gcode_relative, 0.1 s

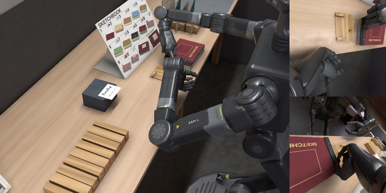R 497 -306 45, -5 7 -100, -66 75 9, 4, tips 17 33 106, 19 60 108, 6 45 63, -10 43 56, -22 42 51. L 321 -135 89, -57 -73 -38, -57 1 82, 18, tips 15 -30 125, 21 -64 126, 4 -63 126, -12 -64 122, -27 -66 109. Base. Camera 5 1027 1016, 33 -68 -66, -90 -43 0

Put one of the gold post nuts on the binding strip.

T1 G91 G1 X0.0 Y-0.4 Z-0.4 A0.0 B0.0 C0.0 S0.0
T2 G91 G1 X0.0 Y0.0 Z0.0 A0.0 B0.0 C0.0 S18.3
